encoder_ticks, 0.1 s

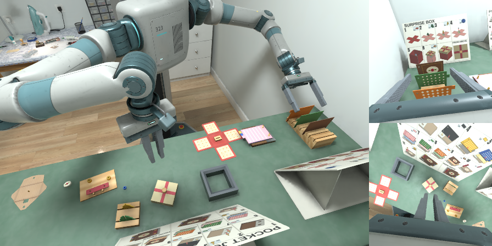R joints 96 67 -81 114 -83 103 60, 513 -407 260, 1 -2 -100, -21 -98 2, 18. L joints 57 64 -77 106 29 -17 46, 722 297 121, 79 -46 -41, -50 -86 0, 128. Torso joints 705. Base. Camera 804 -549 707, -52 46 -72, 70 71 -4
3142,2815,1121,3348,1101,3215,2728,18,2700,2781,1168,3259,2380,1859,2576,128,705,0,0,2048

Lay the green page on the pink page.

3142,2815,1121,3348,1101,3215,2728,18,2697,2757,1168,3231,2376,1864,2573,128,705,0,0,2048
